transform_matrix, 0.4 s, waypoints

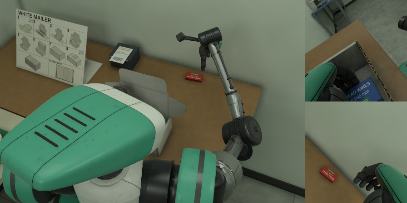R 643 -180 247, -2 1 -100, 100 -3 -2, 65, tips 15 7 125, 21 87 125, 4 87 125, -13 87 122, -28 89 109. L 395 30 28, -11 1 -99, 19 98 -1, 50, tips 16 -15 125, 21 -80 125, 4 -80 125, -12 -80 122, -28 -78 109. Base. Camera -295 -204 1094, 63 17 -76, 19 -98 -6
right matrix: 0.034 0.999 -0.018 0.643 0.999 -0.034 0.009 -0.180 0.008 -0.018 -1.000 0.247; gripper: 0.065; thumb: 0.015 0.007 0.125; index: 0.021 0.087 0.125; middle: 0.004 0.087 0.125; ring: -0.013 0.087 0.122; little: -0.028 0.089 0.109
left matrix: -0.976 0.188 -0.113 0.395 0.189 0.982 0.007 0.030 0.112 -0.014 -0.994 0.028; gripper: 0.050; thumb: 0.016 -0.015 0.125; index: 0.021 -0.080 0.125; middle: 0.004 -0.080 0.125; ring: -0.012 -0.080 0.122; little: -0.028 -0.078 0.109
base: 0.000 0.000 0.000

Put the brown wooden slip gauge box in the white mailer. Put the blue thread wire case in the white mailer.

right matrix: 0.130 0.992 -0.002 0.675 0.992 -0.130 -0.002 -0.187 -0.003 -0.002 -1.000 0.243; middle: 0.004 0.086 0.125; ring: -0.013 0.088 0.122
left matrix: -0.976 0.188 -0.113 0.394 0.189 0.982 0.006 0.030 0.112 -0.015 -0.994 0.050; gripper: 0.058; thumb: 0.016 -0.009 0.124; index: 0.021 -0.083 0.125; middle: 0.004 -0.082 0.125; ring: -0.012 -0.084 0.122; little: -0.028 -0.085 0.109
